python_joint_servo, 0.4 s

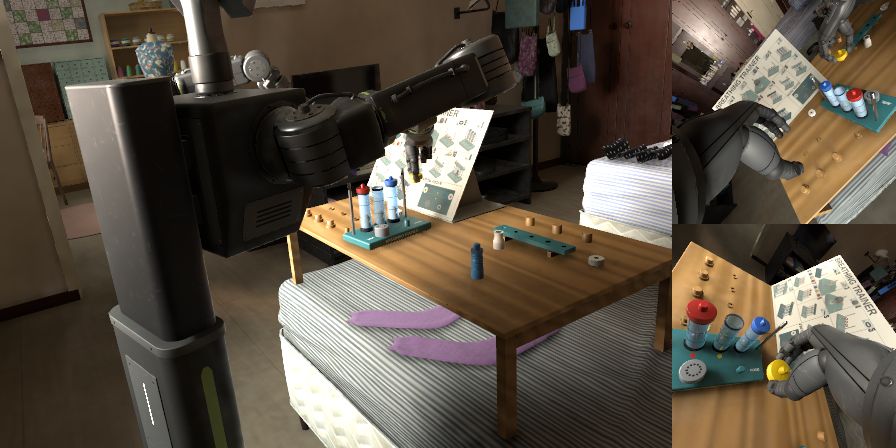R joints 105 19 -111 89 85 -41 32, 572 33 376, 0 -1 -100, 73 69 0, 26, tips 13 18 104, 20 56 105, 6 58 105, -9 36 47, -18 35 43. L joints 129 78 -114 116 94 -63 14, 479 305 482, 1 0 -100, -91 42 -1, 44, tips 12 -11 105, 20 -67 105, 5 -67 105, -8 -34 55, -18 -33 50. Torso joints 675. Base. Camera -429 -802 698, 63 71 -31, 72 -68 -10
right.servo_j([1.827, 0.337, -1.945, 1.549, 1.481, -0.717, 0.567])
right.gripper.move(0.026)
right.move_thumb(0.013, 0.018, 0.104)
right.move_index(0.020, 0.056, 0.105)
right.move_middle(0.006, 0.058, 0.105)
right.move_ring(-0.009, 0.036, 0.047)
right.move_little(-0.018, 0.035, 0.043)
left.servo_j([2.250, 1.369, -1.995, 2.023, 1.646, -1.095, 0.237])
left.gripper.move(0.044)
left.move_thumb(0.012, -0.011, 0.105)
left.move_index(0.020, -0.067, 0.105)
left.move_middle(0.005, -0.067, 0.105)
left.move_ring(-0.008, -0.034, 0.055)
left.move_little(-0.018, -0.033, 0.050)
torso.move(0.675)
base.move(0.000, 0.000, 0.000)

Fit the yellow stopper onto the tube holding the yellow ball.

right.servo_j([1.805, 0.139, -1.885, 1.455, 1.533, -0.730, 0.515])
right.gripper.move(0.011)
right.move_thumb(0.013, 0.033, 0.101)
right.move_index(0.019, 0.049, 0.104)
right.move_middle(0.005, 0.049, 0.103)
left.servo_j([2.250, 1.368, -1.995, 2.024, 1.646, -1.094, 0.238])
left.move_thumb(0.013, -0.011, 0.105)
left.move_index(0.020, -0.066, 0.105)
left.move_little(-0.018, -0.032, 0.050)
